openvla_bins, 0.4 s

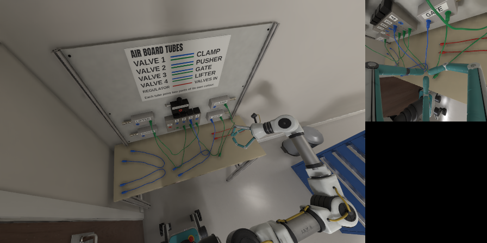R 282 96 805, -65 30 70, 72 55 43, 11, tips 0 -12 167, 11 6 167, -11 6 167. Base. Head -16 53. Camera 863, -1 -59 -80

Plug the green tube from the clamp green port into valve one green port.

129 158 139 128 103 77 17 128 128 128 128 128 128 128 128 128 128 128 128 128 128
